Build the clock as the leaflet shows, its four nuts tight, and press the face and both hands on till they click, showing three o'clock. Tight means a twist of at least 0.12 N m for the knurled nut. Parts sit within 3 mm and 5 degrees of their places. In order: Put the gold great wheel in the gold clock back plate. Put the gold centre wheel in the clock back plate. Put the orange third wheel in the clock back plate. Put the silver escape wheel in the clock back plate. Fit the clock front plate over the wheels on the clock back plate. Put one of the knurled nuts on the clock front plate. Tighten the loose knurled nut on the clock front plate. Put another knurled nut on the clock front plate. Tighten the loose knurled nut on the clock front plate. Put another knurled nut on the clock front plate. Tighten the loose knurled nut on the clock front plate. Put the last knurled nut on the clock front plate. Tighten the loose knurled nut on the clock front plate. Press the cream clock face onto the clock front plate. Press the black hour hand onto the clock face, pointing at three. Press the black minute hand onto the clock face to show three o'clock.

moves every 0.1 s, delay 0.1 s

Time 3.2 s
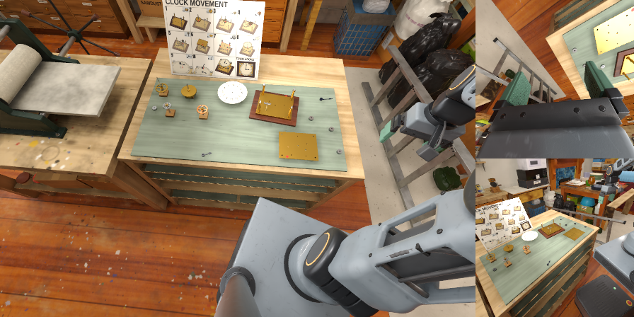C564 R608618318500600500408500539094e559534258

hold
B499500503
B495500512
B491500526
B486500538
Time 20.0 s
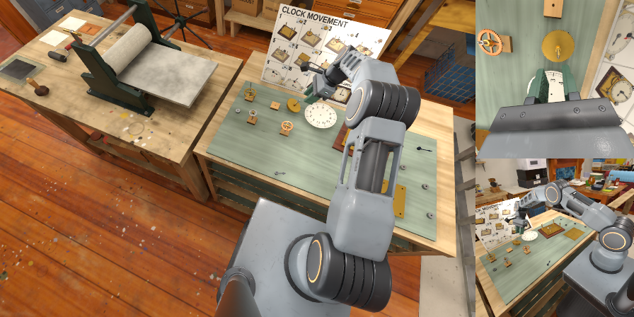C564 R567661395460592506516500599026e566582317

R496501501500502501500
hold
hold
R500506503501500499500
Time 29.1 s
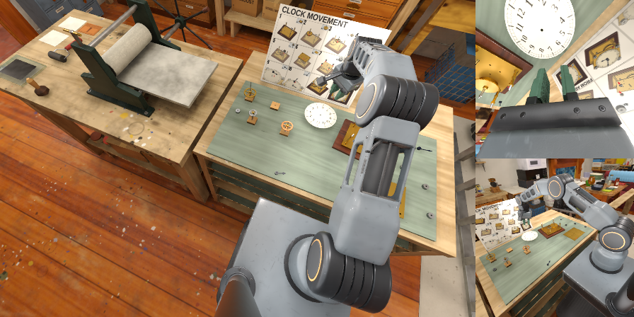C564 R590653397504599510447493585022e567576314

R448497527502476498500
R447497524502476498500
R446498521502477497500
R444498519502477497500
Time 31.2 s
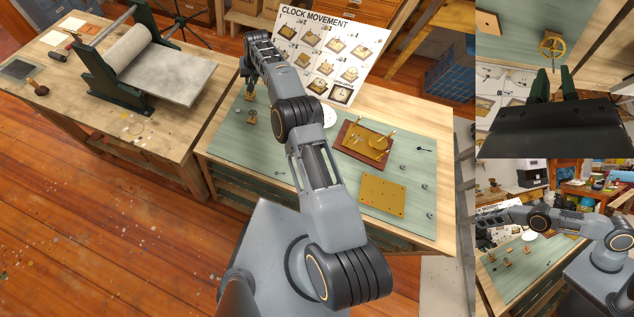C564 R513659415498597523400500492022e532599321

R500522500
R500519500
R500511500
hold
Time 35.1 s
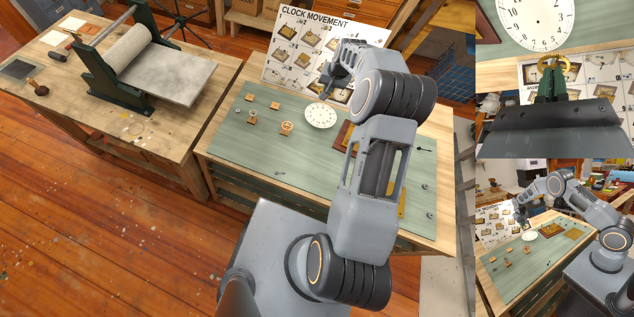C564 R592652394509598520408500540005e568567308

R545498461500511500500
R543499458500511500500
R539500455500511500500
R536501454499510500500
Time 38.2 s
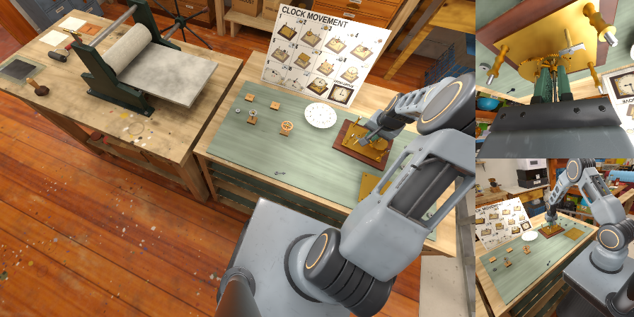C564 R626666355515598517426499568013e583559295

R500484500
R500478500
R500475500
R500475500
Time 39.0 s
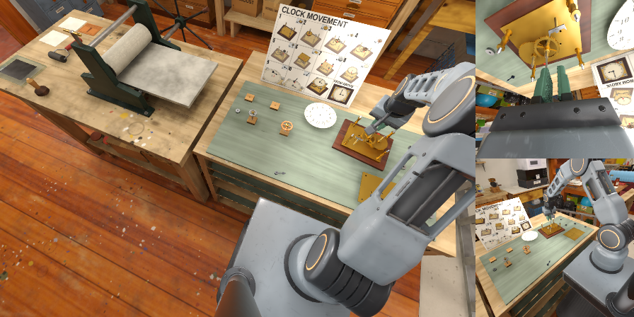C564 R618650359513598516422500563013e575553292

R445506519496487503500
R443508517496487502500
R442509514496487502500
R441509511496486503500
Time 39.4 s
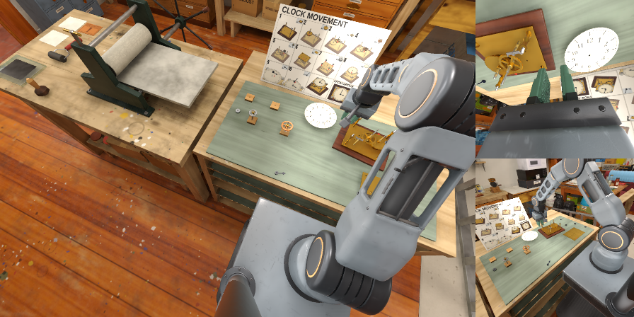C564 R593653367507599511411501546022e566554297

R441509507496486503500
R441510504495487502500
R443510501495487501500
R447509499496488501500
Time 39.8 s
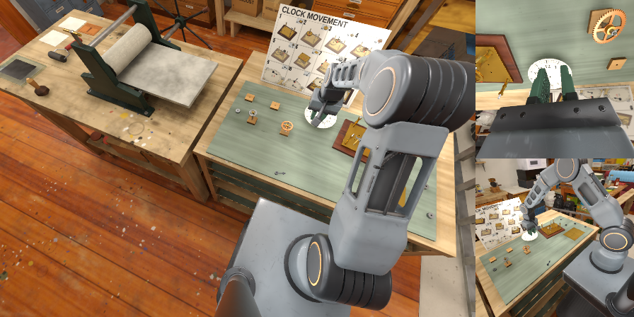C564 R567657370502600505404501527022e555556301

R456508497497490502500
R467507496497492501500
R480505497498495501500
hold
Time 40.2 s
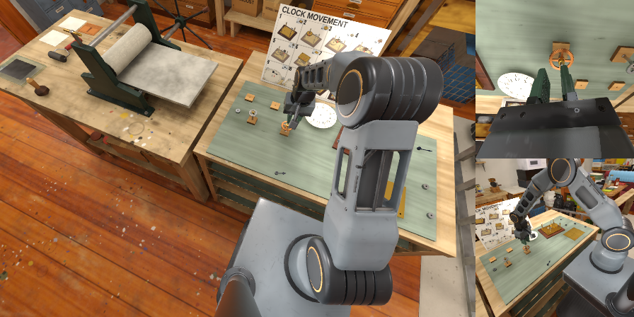C564 R549661368501600500401501513022e549557303

hold
hold
hold
R500506501
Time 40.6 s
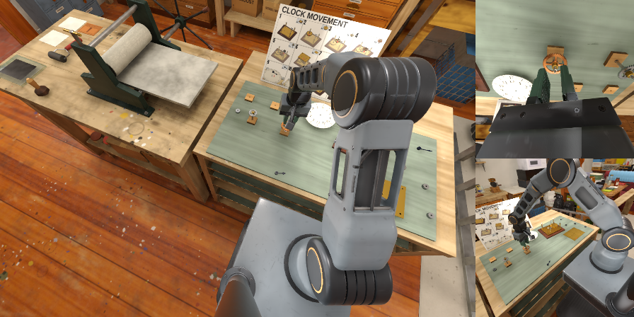C564 R549661368500600500401500512022e549557303

R500512501
R499513501
R500510500
R500506500
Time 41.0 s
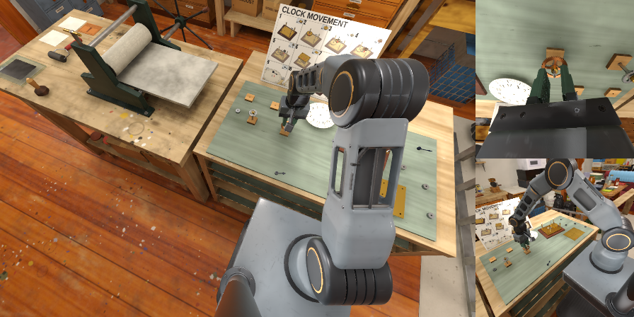C564 R548666369500600500401500512022e549560305

hold
hold
R500499500500500500478
hold
hold
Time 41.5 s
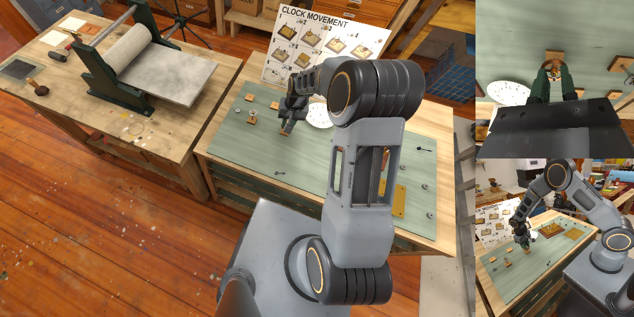C564 R548667369500600500401500512022e548560305

hold
hold
hold
hold
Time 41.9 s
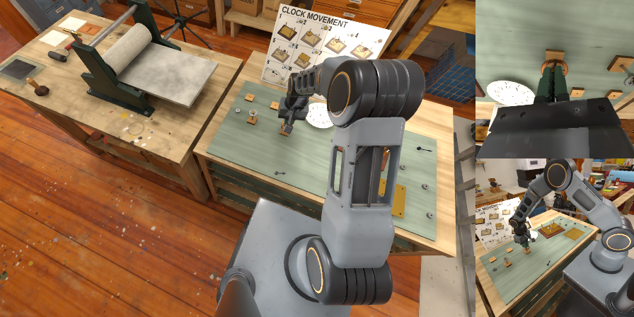C564 R548666369500600500401500512005e548560305

hold
R500499500
R500492500
R500484500
R500482499
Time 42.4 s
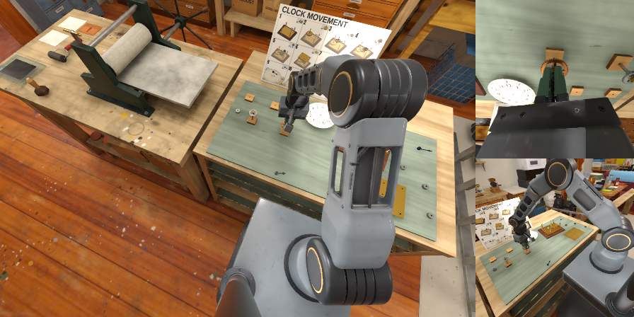C564 R548663369500600500401500512005e549558304

R500484500
R500490500
hold
hold
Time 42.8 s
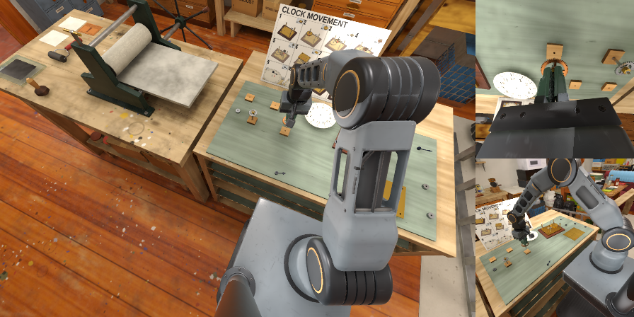C564 R548658369500600500401500512005e549556302

hold
R510499502500503500500
R522497504500506500500
R536496505500509500500
R546495505500513500500
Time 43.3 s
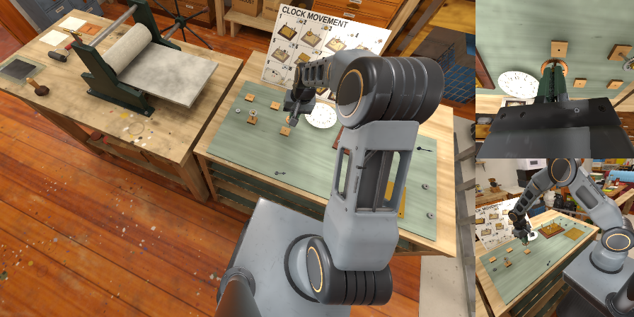C564 R555658370500600500402500519005e553557302

R555495504500515500500
R560495502500516499500
R561496498500517499500
R560496494500516500500
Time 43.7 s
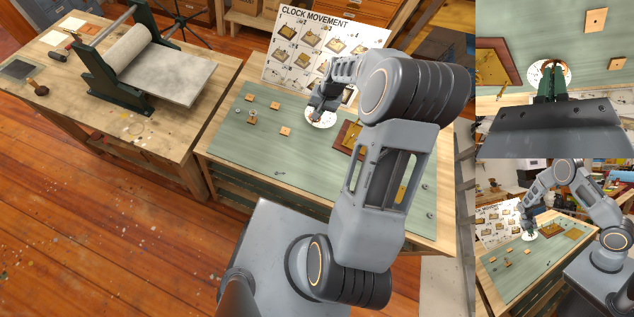C564 R580656371500600500409500541005e564559302

R560496491500516500500
R559496488500516499500
R555497486500515499500
R550497485500514500500
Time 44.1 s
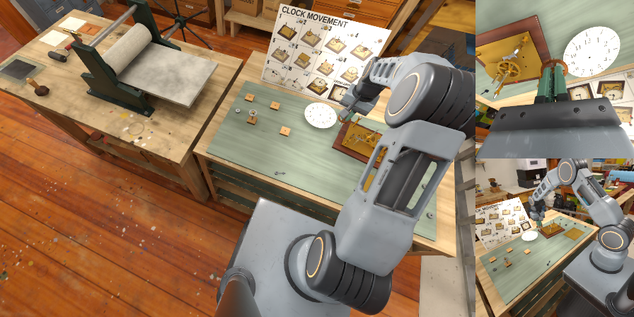C564 R606654366500600500422500562005e576561300

R539499486500511500500
R527500490500507499500
R513500495500503499500
R504500499500501500500
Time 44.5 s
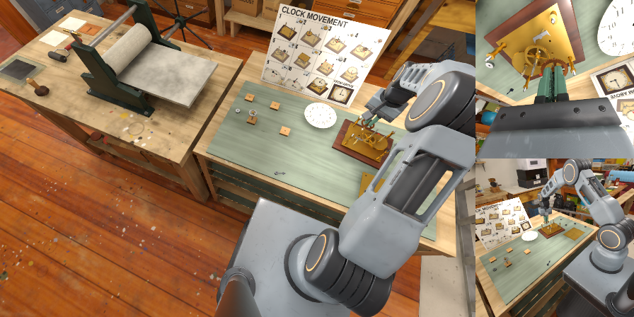C564 R621654361500600500431500573005e582562298

R500500500
hold
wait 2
R500506501
R499512501
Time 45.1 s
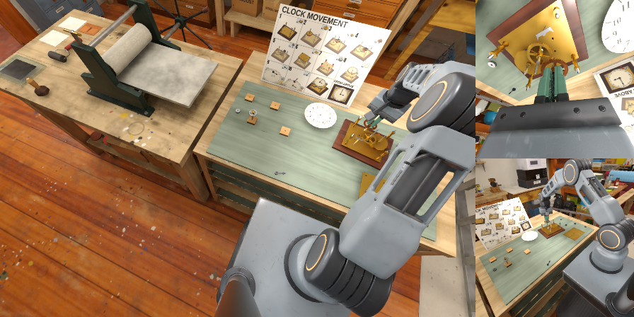C564 R622654361500600500432500573005e582563299

R499516501
R499517500
R500513500
R500509499
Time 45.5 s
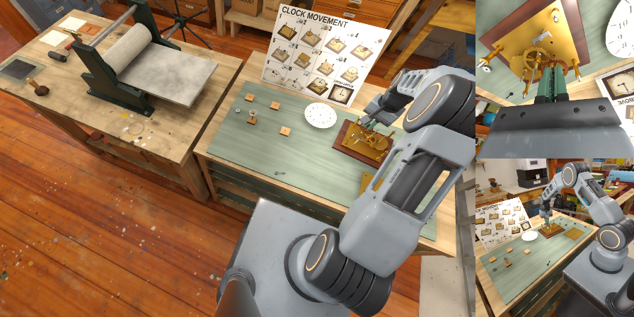C564 R621661361500600500432500573005e583566301

R500507499
R500506500
R500504500
hold
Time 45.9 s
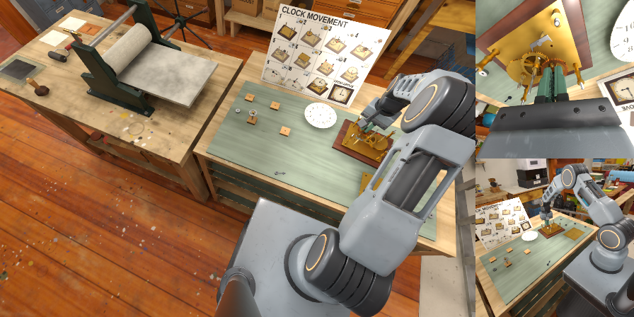C564 R621664361500600500432500573005e583567301

hold
R500500500500500500515
R500500500500500500508
hold
hold
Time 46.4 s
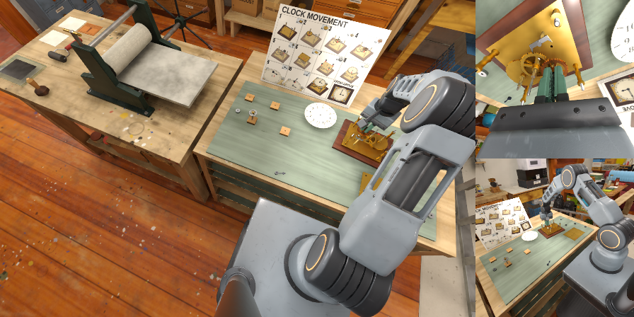C564 R621664361500600500432500573012e583567301

hold
hold
hold
hold
R500496500
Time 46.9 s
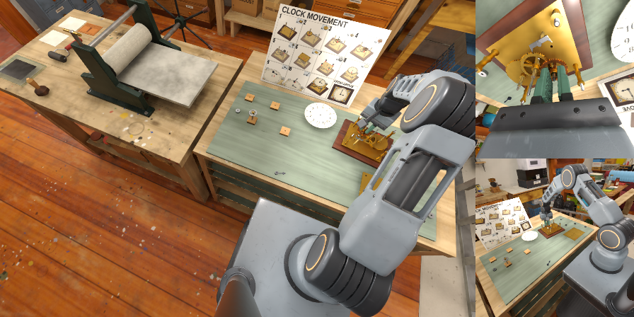C564 R621664361500600500432500573013e583567301

R500488500
R494484504500498500512
R483484511500495500500
R470489518500492500500
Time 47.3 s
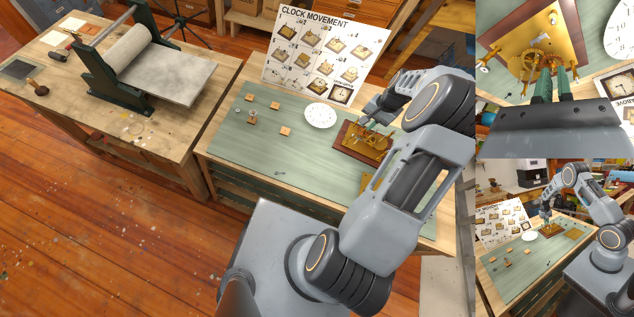C564 R619659363500600500430500571013e582565300

R459493524500489500500
R452496526500487500500
R448498525500486500500
R447499522500486500500
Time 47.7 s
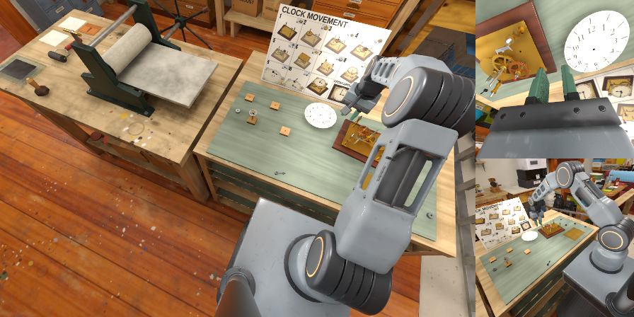C564 R597656374500600500417500556025e571564305

R446499519500486500500
R445500517500486500500
R445500515500486501500
R444501512500486501500
